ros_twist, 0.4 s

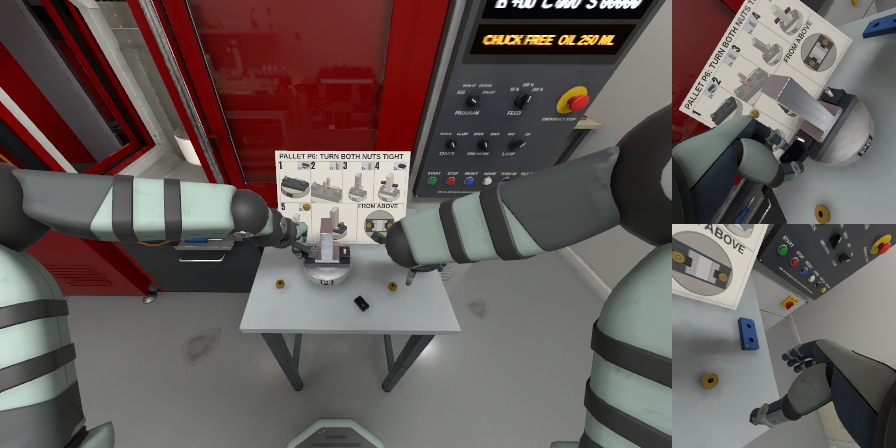R 448 -204 1025, -1 -1 -100, 61 -79 0, 74, tips 13 -4 104, 17 83 105, 4 83 105, -11 83 103. L 510 92 1029, 0 0 -100, -98 21 0, 9, tips 13 -24 104, 13 -53 105, 6 -38 52, -8 -36 47. Base. Head 0 43. Camera 137 1 1480, 72 0 -69, 0 -100 0

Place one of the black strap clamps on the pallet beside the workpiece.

right_twist: {linear: {x: 0.000, y: -0.001, z: 0.000}, angular: {x: 0.00, y: 0.00, z: 0.00}}
right_gripper: {position: 0.074}
right_thumb: {thumb_x: 0.000, thumb_y: 0.000, thumb_z: 0.000}
right_index: {index_x: 0.000, index_y: 0.000, index_z: 0.000}
right_middle: {middle_x: 0.000, middle_y: 0.000, middle_z: 0.000}
right_ring: {ring_x: 0.000, ring_y: 0.000, ring_z: 0.000}
left_twist: {linear: {x: 0.086, y: -0.027, z: -0.029}, angular: {x: -0.01, y: 0.00, z: 0.40}}
left_gripper: {position: 0.000}
left_thumb: {thumb_x: 0.000, thumb_y: 0.000, thumb_z: 0.000}
left_index: {index_x: 0.000, index_y: 0.000, index_z: 0.000}
left_middle: {middle_x: 0.000, middle_y: 0.000, middle_z: 0.000}
left_ring: {ring_x: 0.000, ring_y: 0.000, ring_z: 0.000}
cmd_vel: {linear: {x: 0.000, y: 0.000}, angular: {z: 0.000}}
head: {pan: 0.00, tilt: 0.00}
